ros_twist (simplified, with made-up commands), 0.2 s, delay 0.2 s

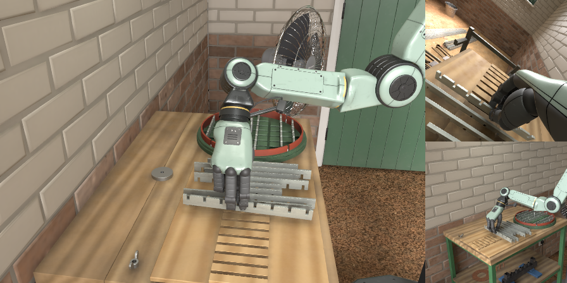R 614 70 41, 1 -1 -100, 32 95 0, 0, tips 20 49 147, 30 67 149, 7 67 149, -14 51 68. Base. Camera 776 733 514, -14 -88 -44, -99 16 -1

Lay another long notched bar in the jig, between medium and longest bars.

twist: {linear: {x: -0.013, y: -0.046, z: 0.112}, angular: {x: 0.00, y: 0.03, z: -0.13}}
gripper: {position: 0.000}
thumb: {thumb_x: 0.000, thumb_y: 0.000, thumb_z: 0.000}
index: {index_x: 0.000, index_y: 0.000, index_z: 0.000}
middle: {middle_x: 0.000, middle_y: 0.000, middle_z: 0.000}
ring: {ring_x: 0.000, ring_y: 0.000, ring_z: 0.000}
cmd_vel: {linear: {x: 0.000, y: 0.000}, angular: {z: 0.00}}
